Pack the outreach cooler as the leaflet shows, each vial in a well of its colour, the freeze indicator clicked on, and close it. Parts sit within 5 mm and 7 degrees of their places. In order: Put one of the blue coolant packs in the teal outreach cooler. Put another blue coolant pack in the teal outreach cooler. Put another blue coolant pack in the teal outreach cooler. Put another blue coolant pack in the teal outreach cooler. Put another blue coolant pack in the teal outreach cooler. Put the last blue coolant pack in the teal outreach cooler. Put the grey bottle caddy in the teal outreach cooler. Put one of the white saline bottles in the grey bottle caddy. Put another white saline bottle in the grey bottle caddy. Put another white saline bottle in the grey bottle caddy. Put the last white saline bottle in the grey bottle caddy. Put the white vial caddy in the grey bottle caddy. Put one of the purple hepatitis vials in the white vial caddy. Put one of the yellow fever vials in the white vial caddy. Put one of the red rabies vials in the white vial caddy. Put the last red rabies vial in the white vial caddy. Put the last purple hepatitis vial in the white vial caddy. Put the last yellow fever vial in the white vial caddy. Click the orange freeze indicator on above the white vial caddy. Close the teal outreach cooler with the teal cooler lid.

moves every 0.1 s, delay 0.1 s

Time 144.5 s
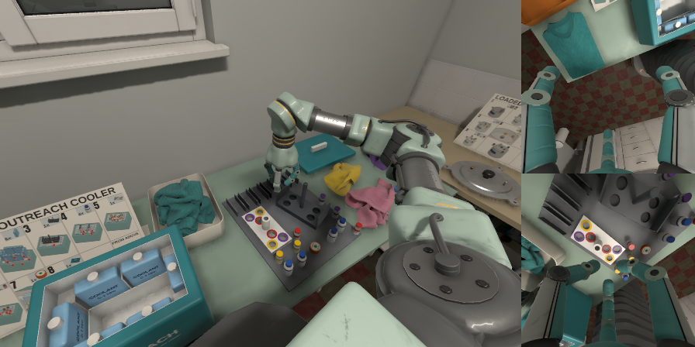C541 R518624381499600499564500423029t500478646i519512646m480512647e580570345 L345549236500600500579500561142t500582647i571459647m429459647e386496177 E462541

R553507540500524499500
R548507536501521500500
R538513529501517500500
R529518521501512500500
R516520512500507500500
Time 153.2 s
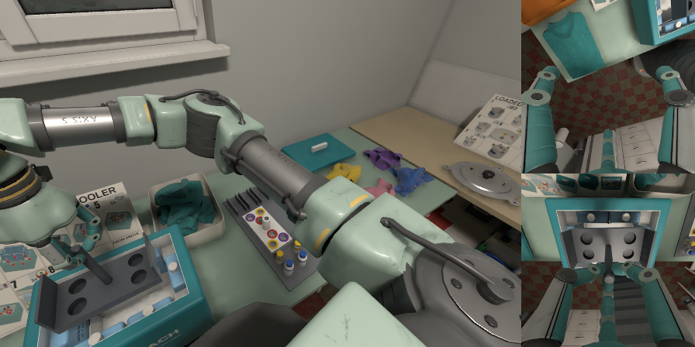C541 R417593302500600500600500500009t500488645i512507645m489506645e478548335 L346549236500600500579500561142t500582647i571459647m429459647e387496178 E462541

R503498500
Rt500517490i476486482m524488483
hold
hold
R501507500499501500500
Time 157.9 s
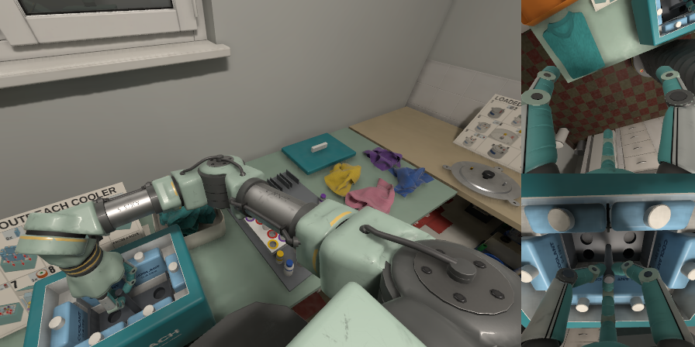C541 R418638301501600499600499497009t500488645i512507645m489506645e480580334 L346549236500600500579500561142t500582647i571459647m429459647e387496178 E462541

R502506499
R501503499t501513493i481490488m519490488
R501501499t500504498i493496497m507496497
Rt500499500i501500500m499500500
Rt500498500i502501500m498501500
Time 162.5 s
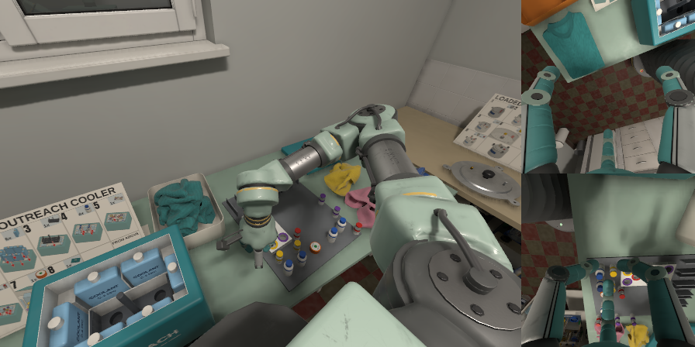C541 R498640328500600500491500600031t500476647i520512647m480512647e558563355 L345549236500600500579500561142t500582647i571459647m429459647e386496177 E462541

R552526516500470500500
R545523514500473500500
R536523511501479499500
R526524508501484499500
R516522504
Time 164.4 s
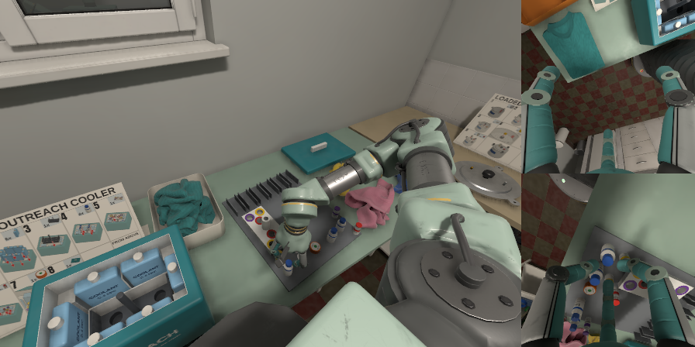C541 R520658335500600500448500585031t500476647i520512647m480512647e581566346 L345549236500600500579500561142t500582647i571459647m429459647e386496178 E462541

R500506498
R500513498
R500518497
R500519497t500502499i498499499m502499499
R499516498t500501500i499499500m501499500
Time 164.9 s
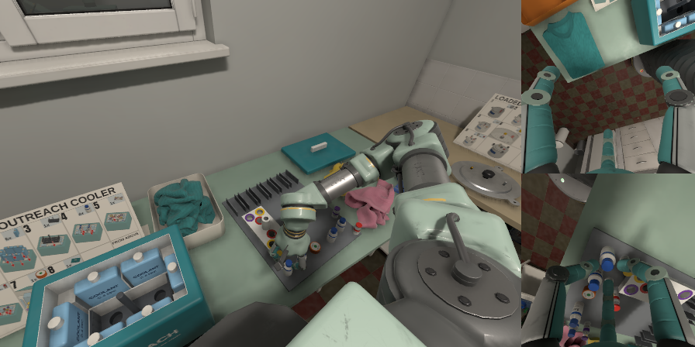C541 R519663335500600500448500586031t500476647i520512647m480512647e579568346 L345549236500600500579500561142t500582647i571459647m429459647e386496178 E462541

R500513499t500501500
R500508499500500501500
hold
hold
Rt500504500i496498500m504498500
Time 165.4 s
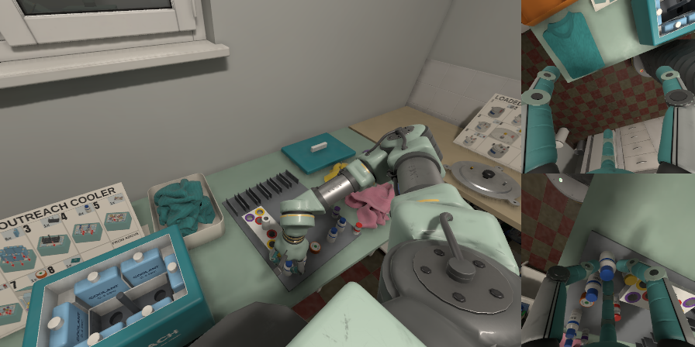C541 R519667334500600500448500585029t500477647i520511647m480511647e578571347 L345549236500600500579500561142t500582647i571459647m429459647e386496178 E462541

Rt500505500i495497500m505497500
Rt500505500i495497500m505497500
Rt500505500i496498500m504497500
Rt500505498i493496497m507496497
Rt500508496i490494494m511493493
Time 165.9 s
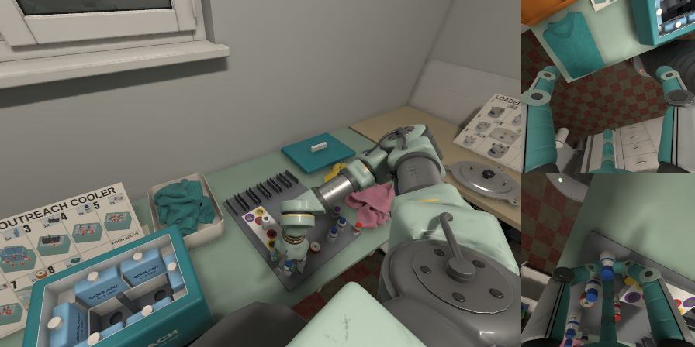C541 R519667334500600500448500585018t500483647i514508647m485509647e578571347 L345549236500600500579500561142t500582647i571459647m429459647e386496178 E462541

R501497499t500507496i492495495m510494494
R501488499t500508496i491495495m511493494
R501477499t500510495i489495494m512492493
R499462499
R496451498
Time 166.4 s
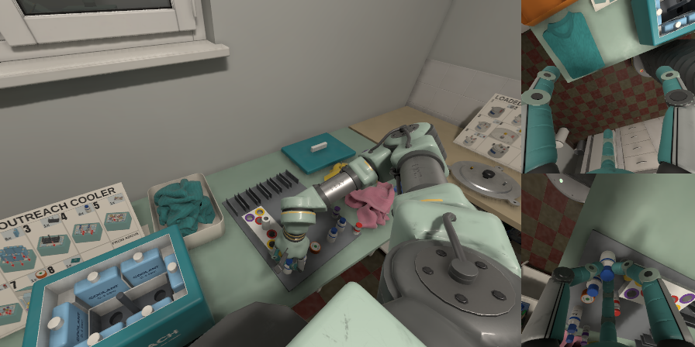C541 R519663334500600500448500586015t500484646i513507646m486508646e579570346 L345549236500600500579500561142t500582647i571459647m429459647e386496178 E462541

R486445496i490494494
R475445492501499499500
R460450489t500511495i488493493m514491492
R450455486502499499500t500512494i486492492m516490490e443480525
R443459485t500514493i485491491m518489489e432482524
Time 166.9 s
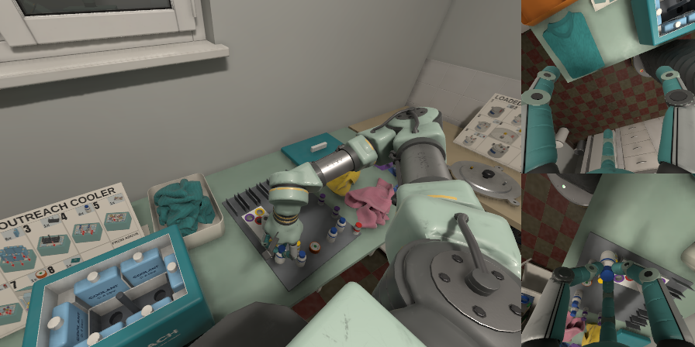C541 R510642332500600501447499585015t500484646i513507645m486508646e576562349 L345549236500600500579500561142t500582647i571459647m429459647e385496178 E462541

R441460484502500500500e428479520
R441461483t500511494i487493493m514490491e429480515
R441460483502500500500t500509496i490495495m511491493e428479510
R441461483
R441461483502499500500
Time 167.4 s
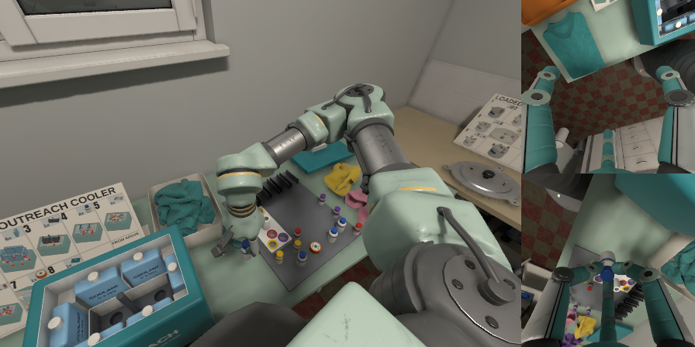C541 R486626326501600504447497585015t500484646i513507645m486508646e548553357 L345549236500600500579500561142t500582647i571459647m429459647e386496178 E462541

R440464483m512492493
R438468483502499500500
R436477483
R434486482502500499500
R435493482
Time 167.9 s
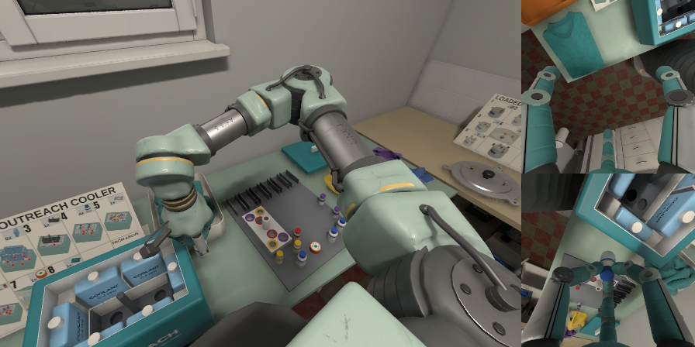C541 R460613320502600506446496584015t500483646i513507645m486508646e520544355 L345549236500600500579500561142t500582647i571459647m429459647e386496178 E462541

R439496483502499500500
R449495486t500511495m513491492
R459493489502499501500t500512494i488493493m515490491
R470492492t500510495i491495495m512491493
R477492494
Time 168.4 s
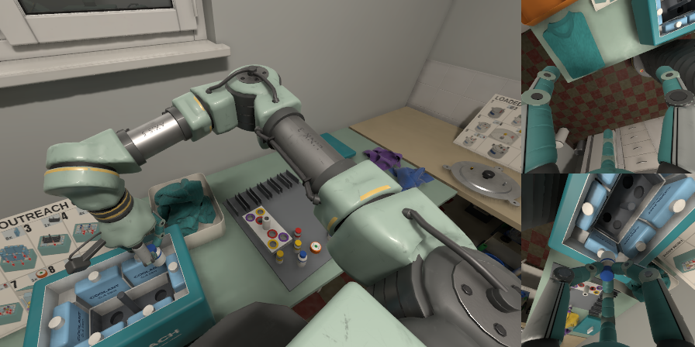C541 R437611314503600508446494584015t500484646i513507645m486508646e496542346 L346549236500600500579500561142t500582647i571459647m429459647e387496178 E462541

R479496494
R478503494501500500500
R482516494
R488529496
R495537498e491530498
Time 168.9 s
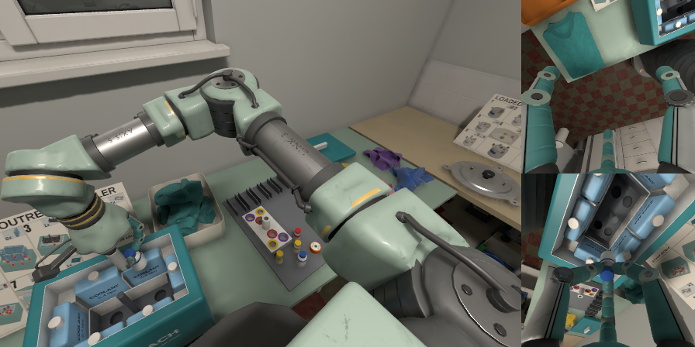C541 R427613312503600509446494584015t500484646i513507645m486508646e487542341 L346549236500600500579500561142t500582647i571459647m429459647e386496178 E462541

R500541500e496534501
R502543500
R502543500
R502543499
R502542499
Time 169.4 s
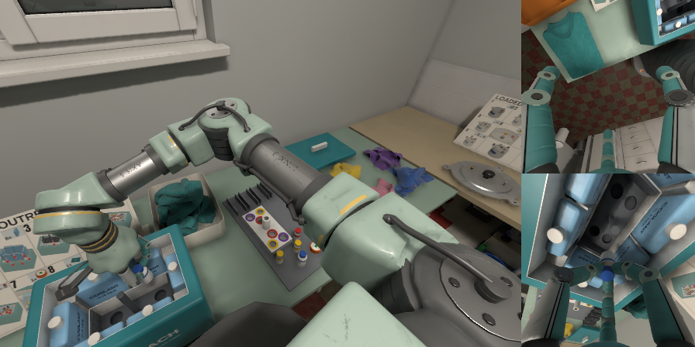C541 R426630312503600509446494584015t500484646i513507645m486508646e484554340 L346549236500600500579500561142t500582647i571459647m429459647e387496178 E462541

R502542500
R502539500
R501532500
R502524499
R502515500
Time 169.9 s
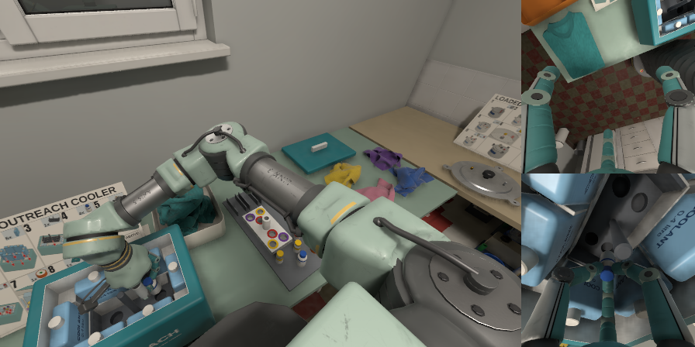C541 R426647312503600509446494584015t500484646i513507645m486508646e483565339 L346549236500600500579500561142t500582647i571459647m429459647e387496178 E462541

R502509500
R501504500
R501502499
R501501499
hold
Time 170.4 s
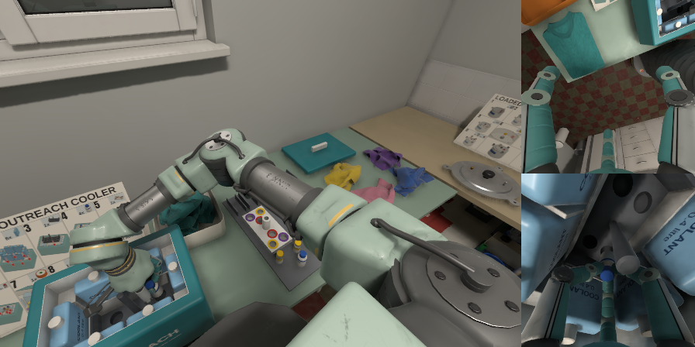C541 R426651312503600510446493584015t500484646i513507645m486508646e483569339 L346549236500600500579500561142t500582647i571459647m429459647e387496178 E462541

hold
R502499500
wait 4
R502498500
Ri492495496
hold
R502499500
hold
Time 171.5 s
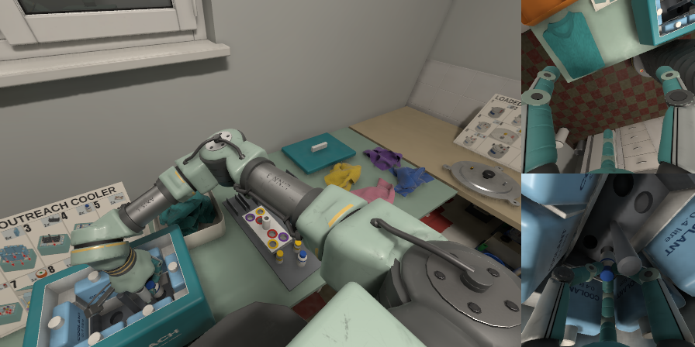C541 R426651312503600510446493584015t500484646i513507646m486508646e483569339 L346549236500600500579500561142t500582647i571459647m429459647e387496178 E462541

R502499500
hold
R502501500
R501506499500500499500
R500510499
R500511499
R501511500
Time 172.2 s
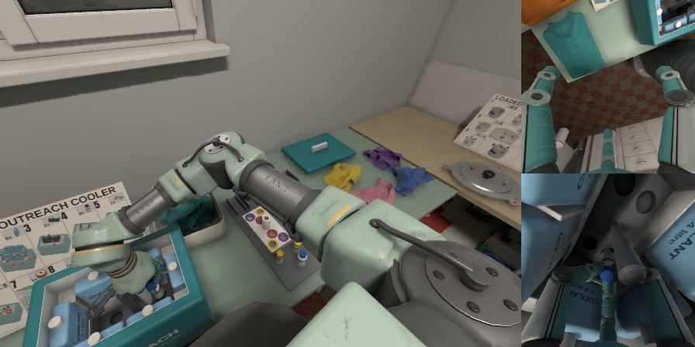C541 R426654312503599510446494584015t500484646i513507646m486508646e483570338 L346549236500600500579500561142t500582647i571459647m429459647e387496178 E462541

R502511500
R502511500
R502511501e501513497
R501508500
R501504500
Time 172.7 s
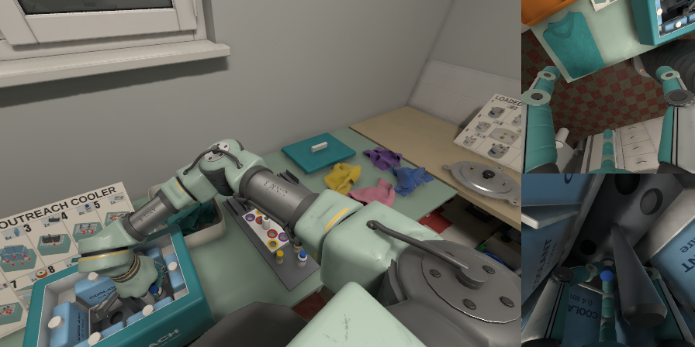C541 R426659312504599510446494584015t500484646i513507646m486508646e482574337 L346549236500600500579500561142t500582647i571459647m429459647e387496178 E462541

R501501500
hold
hold
hold
Rt500505497i496498498m506495496
Rt500499500i499500500m501500500
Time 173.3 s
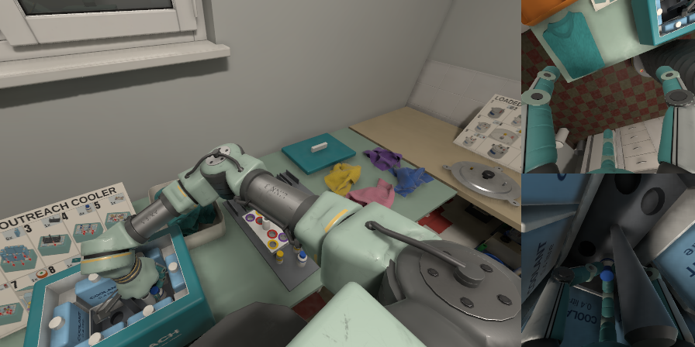C541 R426660312504599510446494584016t500483646i513507646m486508646e483576337 L346549236500600500579500561142t500582647i571459647m429459647e387496178 E462541

Rt500499500i501501500m499501500
Rt500498500i502501500m498501500
Rt500497500i503502500m497502500
Rt500497500i503502500
Ri503502500m498501500
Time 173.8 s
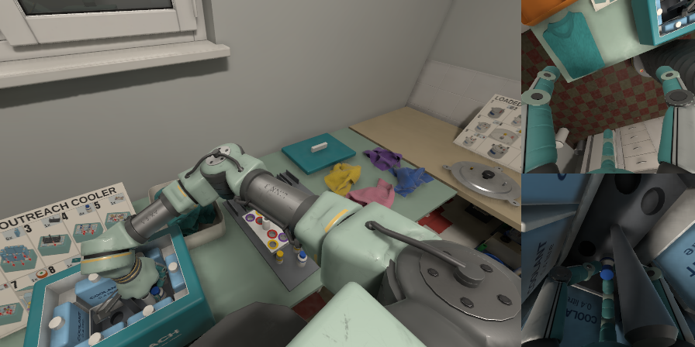C541 R426660312504599510446494584022t500480646i516509646m483510647e483576337 L346549236500600500579500561142t500582647i571459647m429459647e386496178 E462541

hold
R502497500
R502495500
R502490500
R501484499
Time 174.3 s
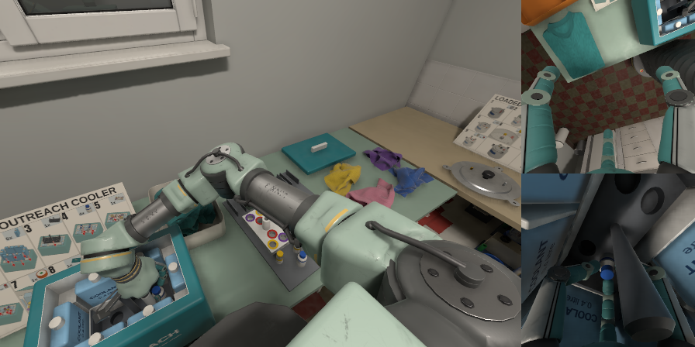C541 R426660312503599510446494584026t500478646i518510646m482511647e483576337 L346549236500600500579500561142t500582647i571459647m429459647e387496178 E462541

R501478499
R501472499i501500500m499500500
R502464500t500499500i501501500
R502453500m499501500
R502445500
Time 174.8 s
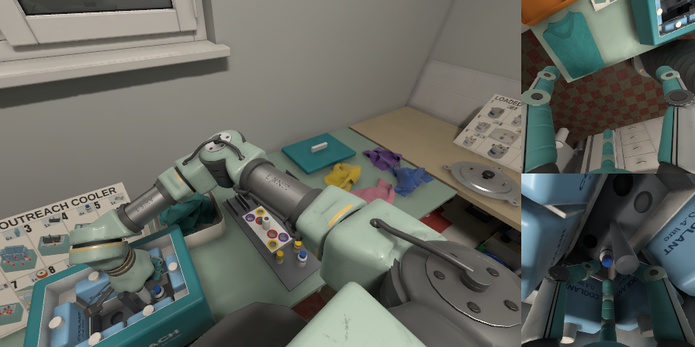C541 R426649312503599510446494584027t500478646i519511646m481511647e483569338 L346549236500600500579500561142t500582647i571459647m429459647e387496178 E462541

R501440499i501501500
R505442500499501500500e504464504
R509446502499502500500e509467506
R520459505499504500500t500498500i501501500m499500500e519476512
R533474509500507501500e527488517
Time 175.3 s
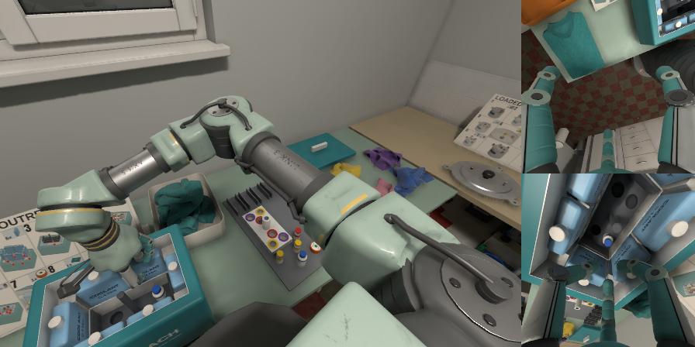C541 R428626312503600509447494584029t500477646i520512646m481512647e485553341 L346549236500600500579500561142t500582647i571459647m429459647e387496178 E462541

R546491513499510501500e540498524
R556503516499512502500e549506527
R558507517499512501500e549509524
R553506515499511501500
R543503512499509501500
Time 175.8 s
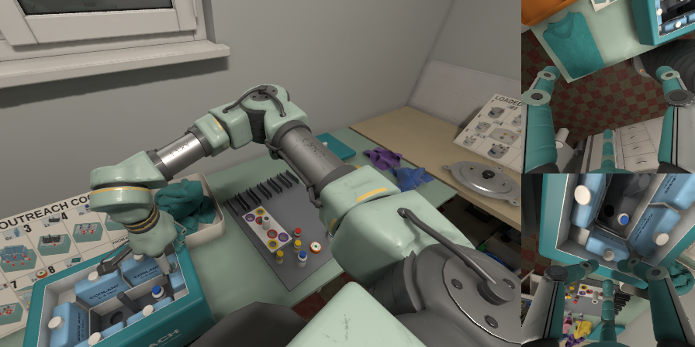C541 R447624318502600508459494591031t500476646i520512646m480512647e501551350 L346549236500600500579500561142t500582647i571459647m429459647e386496177 E462541

R533501508499507500500
R527499507500506500500
R528499507500506500500
R536502511499508501500
R548508514499510501500
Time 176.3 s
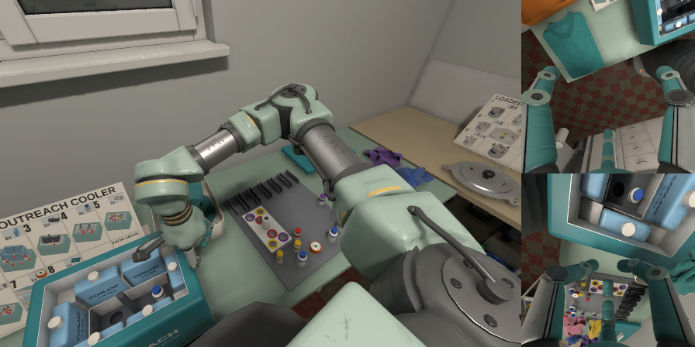C541 R460624322502600507469494595032t500476646i520512646m480512647e515552355 L345549236500600500579500561142t500582647i571459647m429459647e386496178 E462541

R559515517498512501500
R565520518499513501500
R567523519499514501500
R568525519499515501500
R567525519499515501500
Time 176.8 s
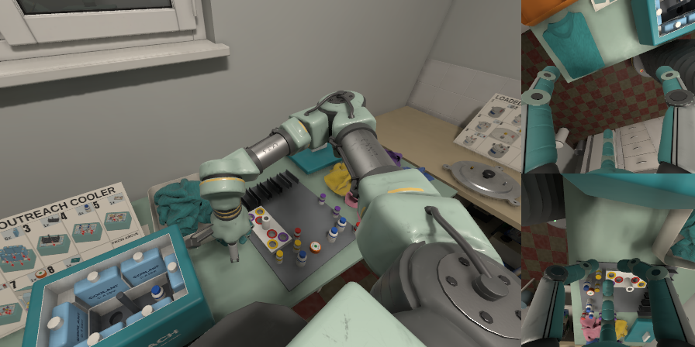C541 R484632328501600504487496599032t500476646i520512646m480512647e541557357 L345549236500600500579500561142t500582647i571459647m429459647e386496177 E462541

R568526519498515501500
R567526519498515501500
R567526519498514501500
R566525518499514501500
R564524518499513500500
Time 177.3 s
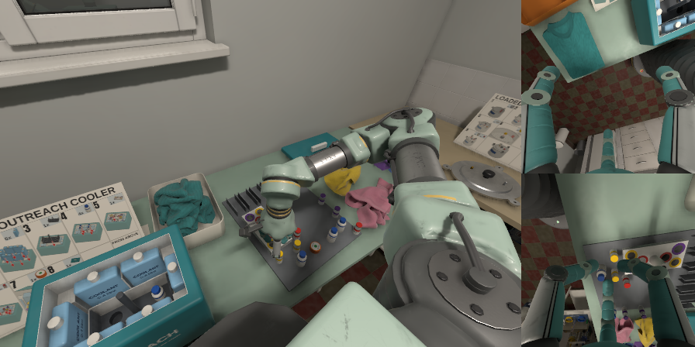C541 R511643336500600501508499600032t500476646i520512646m480512647e574563350 L345549236500600500579500561142t500582647i571459647m429459647e386496178 E462541

R556524516499512500500
R545526512499510500500
R530526508500507500500
R517523504
R507517502
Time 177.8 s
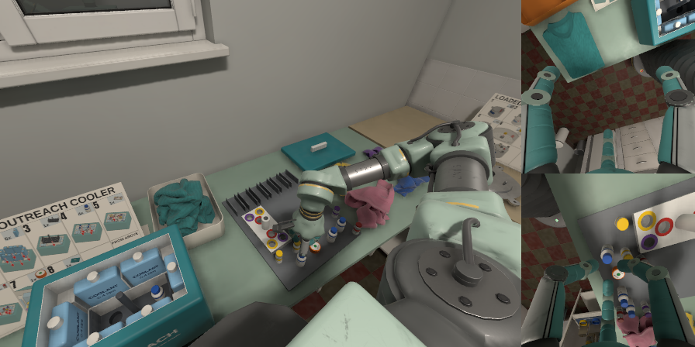C541 R530654342500600500523500597032t500476646i520512646m480512647e593564338 L345549236500600500579500561142t500582647i571459647m429459647e385496178 E462541

R503511500
R501506499
hold
hold
hold
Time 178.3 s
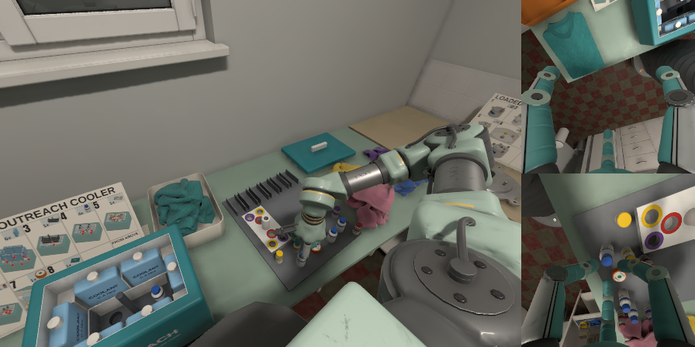C541 R532658342500600500523500597032t500476646i520512646m480512647e593565338 L345549236500600500579500561142t500582647i571459647m429459647e386496178 E462541

R500499499
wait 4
R499499499
hold
hold
hold
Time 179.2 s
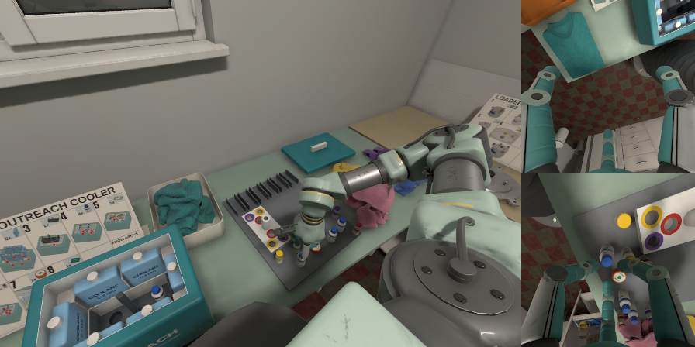C541 R531658342500600500523500597032t500476646i520512646m480512647e593565338 L345549236500600500579500561142t500582647i571459647m429459647e386496178 E462541

R500506498t500499500i501500500
R500513498t500503499i496497499m506497498
R499518497500501500500t500501500i500499500m500501500
R499519497t500504499i496497498m505497498
R499516498t500500501i501500501m498501501
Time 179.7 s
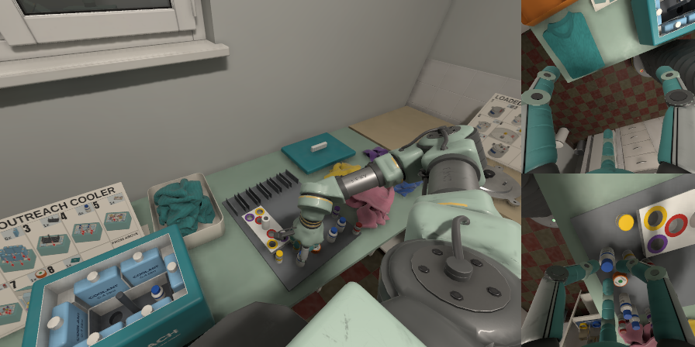C541 R531662342500600500524500597028t500477646i519511646m482511646e591567339 L345549236500600500579500561142t500582647i571459647m429459647e386496178 E462541

R500513498t500503499i496498498m505497498
R501507499t500498501i502501501m498501501
Rt500499501i501501501
Rt500499501
Rt500503500i498499501m502499501
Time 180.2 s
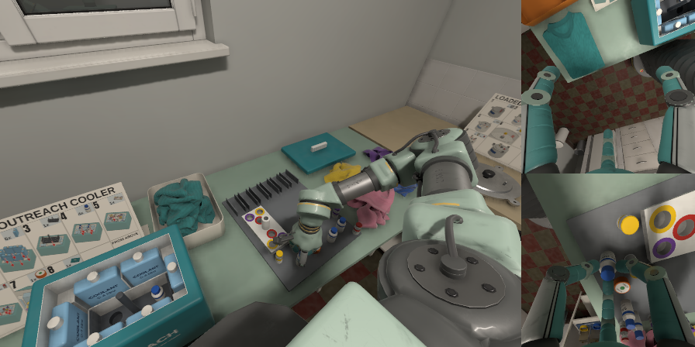C541 R531667341500600500524500597028t500477647i519511646m482511646e589569340 L345549236500600500579500561142t500582647i571459647m429459647e386496178 E462541

Rt500505500i496498500m503498500
Rt500505500m504498500
Rt500505500i496498500m504497500
Rt500502499i498499499m502499499
Rt500506497i492495496m508495496
Rt500510495i486492492m514492492
